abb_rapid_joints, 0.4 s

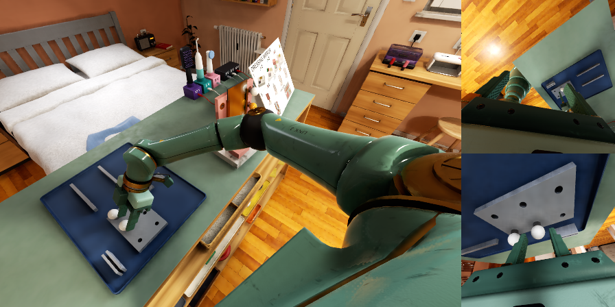R joints 74 14 -94 74 -98 59 117, 474 59 58, -8 56 -83, -99 -15 0, 44. L joints 130 72 -96 112 -127 144 -134, 371 369 393, 1 0 -100, 87 -50 0, 110. Torso joints 381. Base. Head -36 47. Camera 116 -46 578, 55 -40 -73, -59 -81 0
T_ROB_R: MoveAbsJ [73.9,14.3,-93.8,74.3,-98.1,58.6,117.0], vmax, fine, tool0;
T_ROB_R: g_MoveTo 44.3;
T_ROB_L: MoveAbsJ [129.6,71.9,-95.8,111.5,-126.6,143.8,-133.8], vmax, fine, tool0;
T_ROB_L: g_MoveTo 110.0;
Set_torso [381.1];
Set_base [0.0,0.0,0.0];
Set_head [-35.9,47.1];

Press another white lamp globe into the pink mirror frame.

T_ROB_R: MoveAbsJ [72.2,11.7,-94.1,71.1,-98.4,57.4,116.6], vmax, fine, tool0;
